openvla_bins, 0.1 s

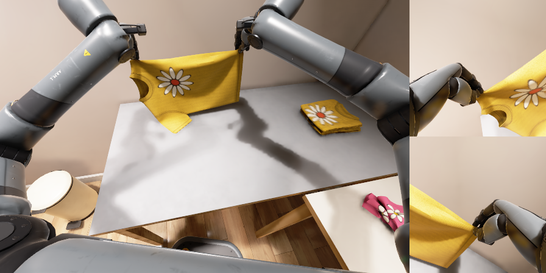R 131 -319 565, -5 37 93, -17 -92 36, 0, tips 18 45 120, 25 60 125, 6 59 125, -13 52 121. L -237 -268 519, -4 37 93, 18 92 -36, 0, tips 14 -51 119, 24 -51 123, 6 -56 124, -13 -50 121. Base. Camera 1308, 0 -63 -78

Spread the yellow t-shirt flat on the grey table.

131 122 126 130 128 128 0 128 128 128 128 128 128 128 128 128 128 128 128 130 122 126 130 128 128 0 128 128 128 128 128 128 128 128 128 128 128 128 128 128 128
